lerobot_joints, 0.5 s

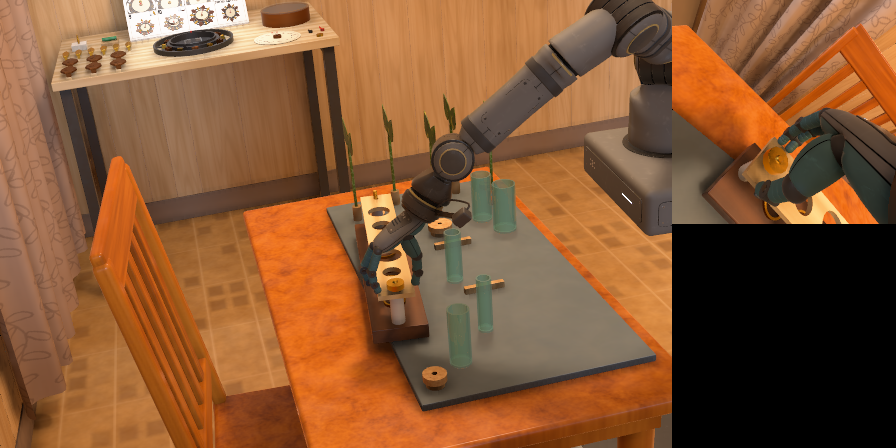R joints -54 57 -42 89 59 16 -17, 582 196 110, 0 0 -100, 100 3 0, 48, tips 13 9 105, 18 69 105, 4 69 105. Torso joints 579. Base. Camera 752 1483 845, -6 -90 -43, -99 12 -11
{"j1.pos": -53.8, "j2.pos": 57.3, "j3.pos": -42.1, "j4.pos": 88.9, "j5.pos": 58.8, "j6.pos": 15.8, "j7.pos": -17.3, "grip.pos": 59, "thumb_x.pos": 12.8, "thumb_y.pos": 9.1, "thumb_z.pos": 104.5, "index_x.pos": 17.6, "index_y.pos": 69.4, "index_z.pos": 105.2, "middle_x.pos": 3.6, "middle_y.pos": 69.5, "middle_z.pos": 105.1, "t1.pos": 578.5, "forward.pos": 0.0, "left.pos": 0.0, "turn_left.pos": 0.0}

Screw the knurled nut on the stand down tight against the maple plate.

{"j1.pos": -16.6, "j2.pos": 49.1, "j3.pos": -2.0, "j4.pos": 85.9, "j5.pos": 56.7, "j6.pos": 17.6, "j7.pos": -72.8, "grip.pos": 59, "thumb_x.pos": 13.0, "thumb_y.pos": 8.8, "thumb_z.pos": 104.5, "index_x.pos": 17.7, "index_y.pos": 70.3, "index_z.pos": 105.5, "middle_x.pos": 3.6, "middle_y.pos": 69.5, "middle_z.pos": 105.1, "t1.pos": 578.3, "forward.pos": 0.1, "left.pos": 0.1, "turn_left.pos": 0.0}
